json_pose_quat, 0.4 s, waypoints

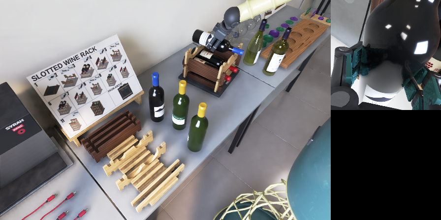R 807 -486 1003, 41 -22 -88, -12 95 -29, 73. Base. Camera 276 491 1708, 43 -46 -77, -73 -68 0
{"arm": {"position": [0.807, -0.486, 1.003], "rotation": [0.201, -0.092, 0.966, -0.131], "gripper": 0.073}, "base": [0.000, 0.000, 0.000]}

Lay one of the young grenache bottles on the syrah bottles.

{"arm": {"position": [0.806, -0.485, 1.005], "rotation": [0.207, -0.091, 0.965, -0.131], "gripper": 0.064}}
